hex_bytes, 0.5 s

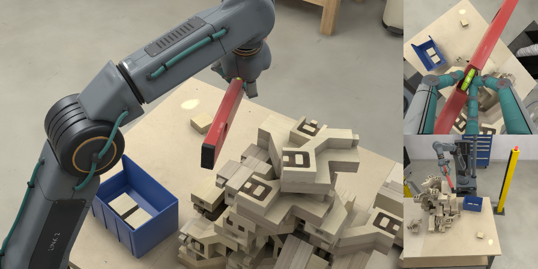R 77 644 846, 4 89 46, 96 9 -25, 14, tips 0 -23 146, 6 9 141, -6 9 141. Camera 1189, -1 68 73, 100 1 0

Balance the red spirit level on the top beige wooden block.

69BC9A65A593888C90FFF8008008008008007F4800800800
